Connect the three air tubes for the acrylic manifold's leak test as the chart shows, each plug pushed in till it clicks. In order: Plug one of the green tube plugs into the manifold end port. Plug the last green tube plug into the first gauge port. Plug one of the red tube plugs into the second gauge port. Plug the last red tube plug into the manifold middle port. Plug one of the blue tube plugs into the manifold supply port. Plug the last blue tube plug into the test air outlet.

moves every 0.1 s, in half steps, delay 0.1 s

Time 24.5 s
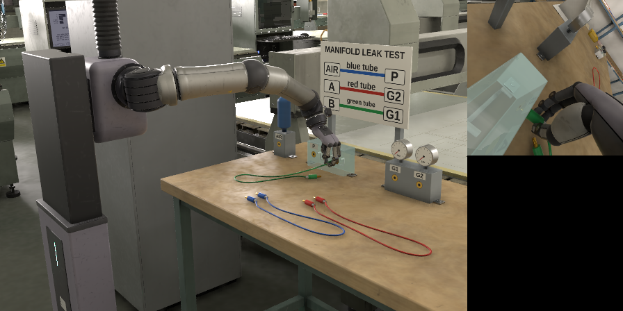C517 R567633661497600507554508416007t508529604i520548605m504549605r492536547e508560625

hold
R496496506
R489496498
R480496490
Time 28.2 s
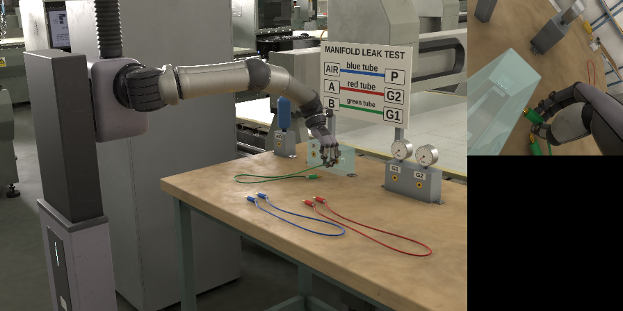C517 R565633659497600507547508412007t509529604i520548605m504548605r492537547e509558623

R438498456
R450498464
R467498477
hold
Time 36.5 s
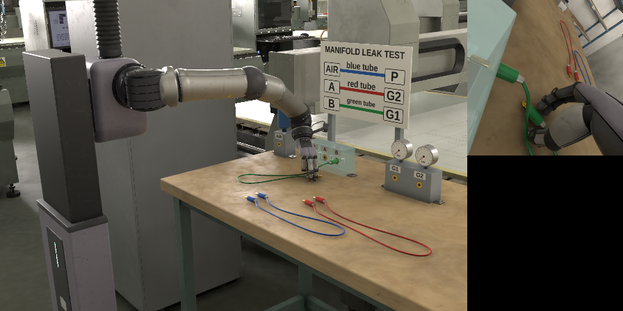C517 R552642658501600500510500400030t513518604i520560606m505561605r492534555e507565630

Rm500495500
Rt500504500i500493500m500495500
Rt500504500i500492499m500495500
Rt500504500i500491499m500495500
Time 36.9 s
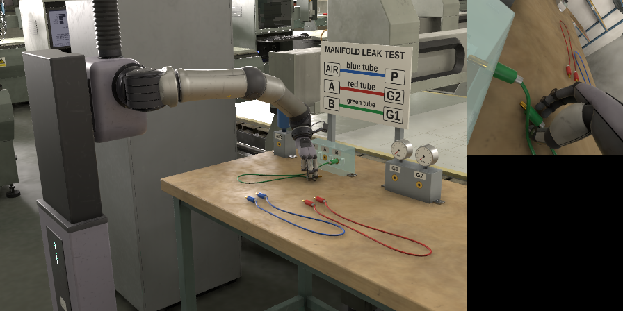C517 R552642658501600500509500400023t513522604i520558606m505556605r492534555e507565629

Ri499491499m500495500
Rt500503500i499493499m500495500
Rt500504500i499493499m500495500
Rt500504500i500493499m500495500
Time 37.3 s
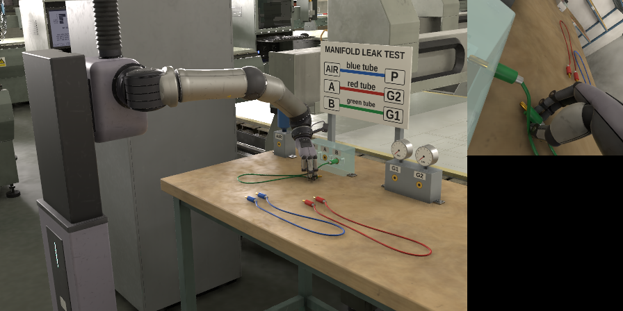C517 R552642658501600500509500400013t513526604i520551606m505550605r492534555e507565629

Rt500501500i500498500m500499500
Rt501508498i499495498m500496498r500500499
Rt501516495i498491497m499492497r500500497
Rt502521493i497489496m499490496
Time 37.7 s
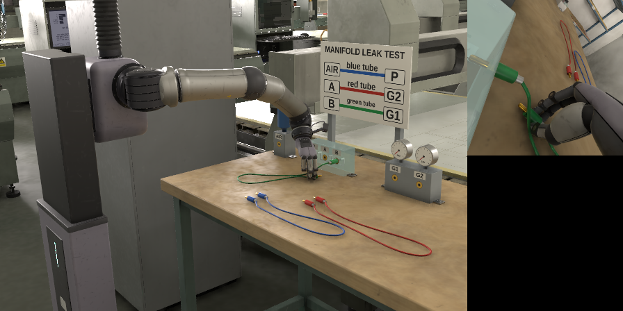C517 R552642658501600500510500400010t513526605i520549606m505548605r492534555e507565629

Rt502520493m499491496
Rm500491495r500500498
R496502501i498489496r500500498
Rr500500498
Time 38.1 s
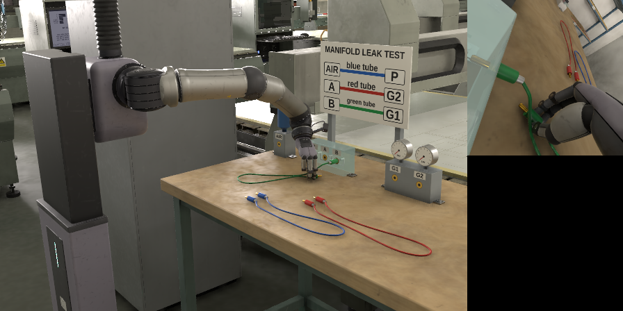C517 R552642658501600500510500400008t512528605i519548606m505547605r492534552e507565629

R496500501
Rr500500498
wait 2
R496498501r500501498
hold
R497494499
R497492499t502514495i499492497m499493497r500501499
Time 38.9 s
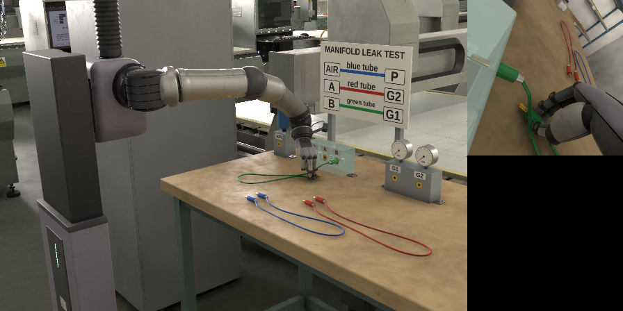C517 R552642658500600500510500400008t512527605i520548606m506547605r492535548e507564629

R497484499
R498476501
R496464501r500501500
R497454503
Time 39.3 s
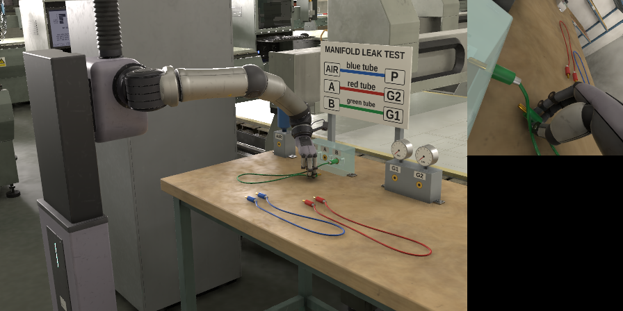C517 R552640658500600500510500400008t512527604i520548606m505547605r492536547e507563629

R496446501
R497446499
R497460499
R497478499
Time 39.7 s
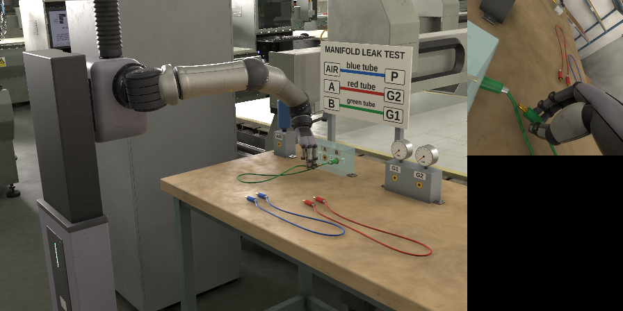C517 R552632658501600500510500400008t512527604i521548606m505547605r492537547e507558627

Rt502516495i498491497
hold
Rt502517495
Rm500492496
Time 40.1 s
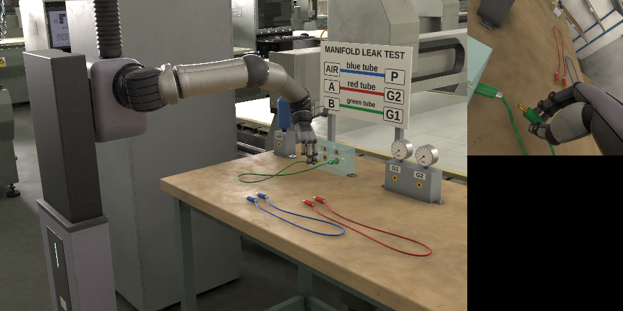C517 R552630658500600500510500400008t512527604i521548606m505547605r492537547e508556626

R490490497t502517494
R481478488t502518494i497490496
R467462477
R455448469
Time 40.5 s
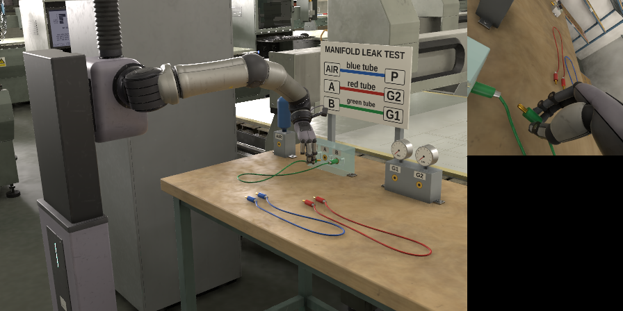C517 R551629658500600500510500400008t512527605i521548606m506547605r492537547e508555625

R450444466
R455450469t502520493i498489496m499490496
R467464477
R481480488
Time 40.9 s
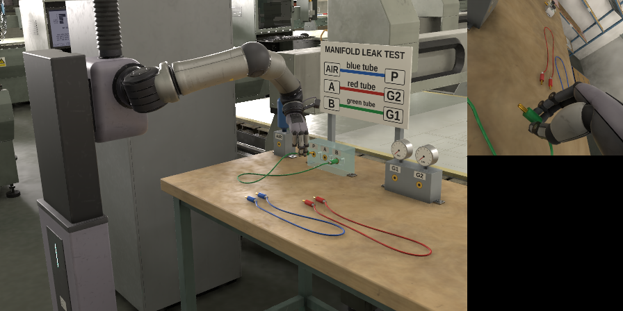C517 R544620652501600501510501400008t512527605i520548606m505547605r492537547e509546615

Rt502517494i498490496m499492495
hold
hold
hold
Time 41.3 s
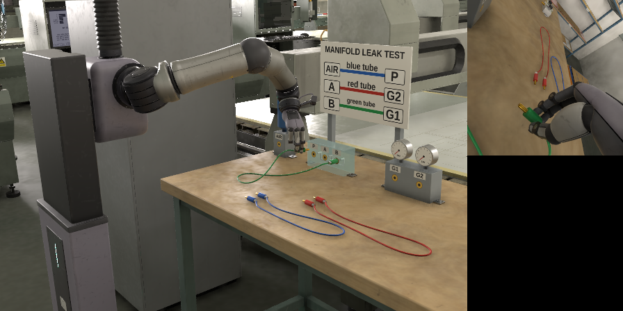C517 R542618651500600500510500400008t512527605i520548606m505546605r492537547e509544613

hold
B500493500
B499482501
Rt502519493 B499468502
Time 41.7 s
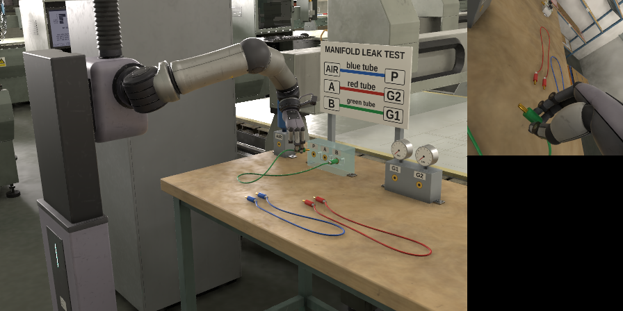C517 R542618650500600500510500400008t512527605i520548606m504546605r492537547e509544612

B498457502
B498447502
Rt502519493 B498440502
Rt502520493i498489496m500491496 B498436503
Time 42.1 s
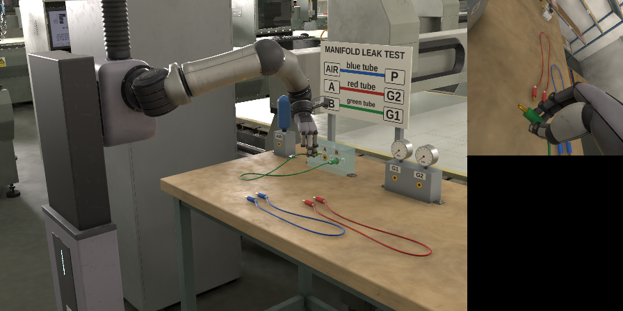C517 R551618637500600500510500401008t512527605i520548606m504547605r492537547e518544599

B498435503
B498436503
R496498501 B498441502
B498448502
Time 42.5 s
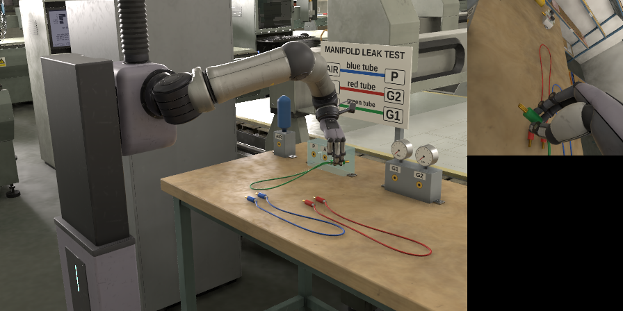C517 R567618615500600500511500401008t512528605i520548606m504547605r492537547e534544577

B498458502
B499470501
B499483500
B503494500
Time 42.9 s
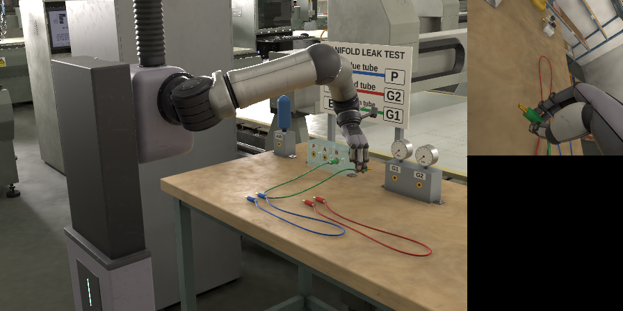C517 R577618600500600501511501401008t512528605i520548606m505547605r492537547e544544563

B513500500
B522502500
B523501500
B513500501
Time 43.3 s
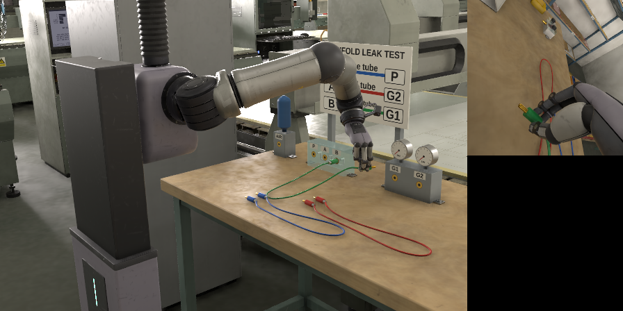C517 R580618603501600501512500401008t512528605i520548606m505547605r492537547e549544564

hold
hold
hold
hold
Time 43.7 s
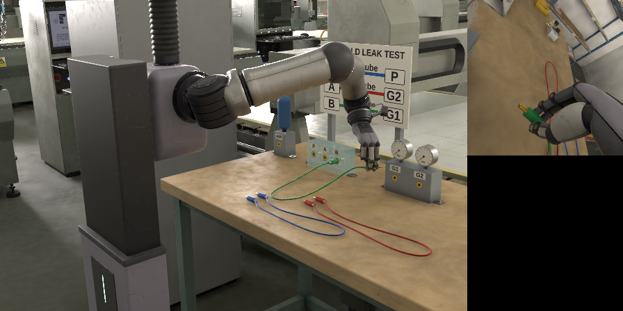C517 R584618605500600501512500401008t512528605i520548606m505547605r492537547e552544566

hold
hold
hold
hold
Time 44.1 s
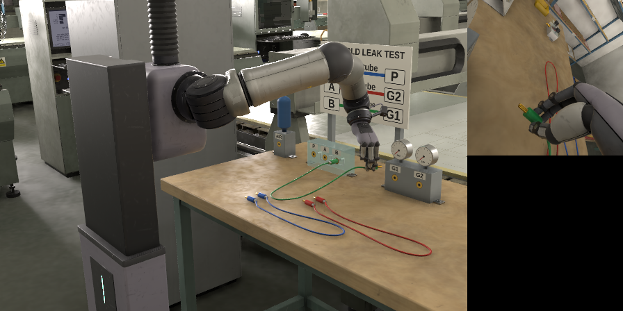C517 R584618605500600500512500401008t512528605i520548606m505547605r492537547e551545566

hold
hold
R490516491500484500500
R481534481500468500500
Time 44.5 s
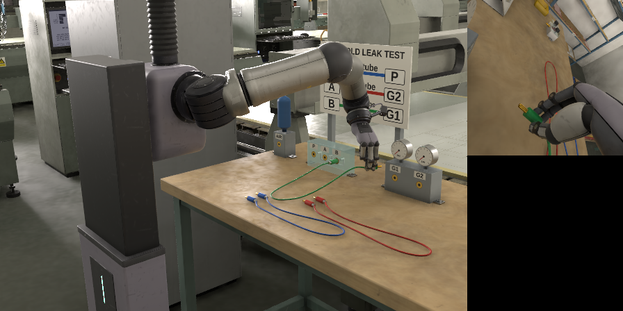C517 R584618605500600500512500401008t512528605i520548606m505547605r492537547e551544566

R473554471498450501500
R473562471498442501500
R491554486498446501500
R515542507500460500500
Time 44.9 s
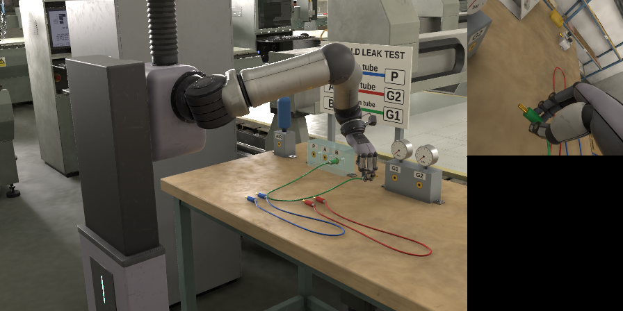C517 R581626601500600500534500406008t512528605i520548606m505547605r492537547e552545562

R538526523500478500500
R546514531500490500500
R534506524
hold
